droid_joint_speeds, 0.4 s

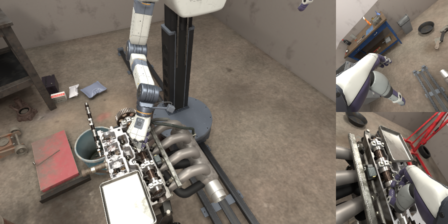R joints -9 13 14 101 -8 -66 41, 434 -442 739, 1 0 -100, 67 -74 1, 0, tips 17 35 106, 19 56 108, 6 44 63, -10 41 57, -22 41 52. L joints 88 3 -49 77 40 -110 50, 626 -12 1258, 0 0 -100, -100 0 0, 96, tips 15 12 123, 21 -106 124, 4 -106 125, -13 -107 122, -28 -104 102. Torso joints 750. Base. Camera 920 -563 1474, -61 29 -74, 44 90 -1

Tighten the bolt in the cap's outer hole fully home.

[-0.23, 0.62, -0.18, -0.07, 1.10, 0.52, -0.87, 0.95, -0.007, -0.021, 0.005, -0.004, 0.022, 0.005, 0.000, -0.003, 0.003, 0.001, 0.001, 0.004, 0.000, 0.000, 0.000, 0.00, 0.00, 0.00, -0.01, 0.00, 0.01, 0.00, 0.00, 0.000, 0.000, 0.000, 0.000, 0.000, 0.000, 0.000, 0.000, 0.000, 0.000, 0.000, 0.000, 0.000, 0.000, 0.000, 0.000, 0.000, 0.000, 0.000]
